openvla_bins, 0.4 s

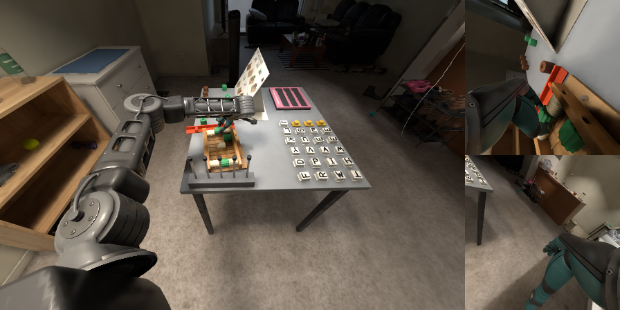R 409 472 113, 0 66 75, 89 -34 30, 96, tips 15 -12 123, 21 106 124, 4 106 125, -13 107 122. L -67 -135 798, -57 64 51, 18 71 -69, 17, tips 14 -25 124, 15 -69 125, 6 -45 63, -10 -43 55. Base. Head 63 49. Camera 559, 0 -66 -75

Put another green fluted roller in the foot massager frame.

128 128 128 128 128 128 255 128 128 128 128 128 128 128 128 128 128 128 128 128 131 131 128 128 128 4 128 128 128 128 128 128 128 128 128 128 128 128 128 128 128 128 128
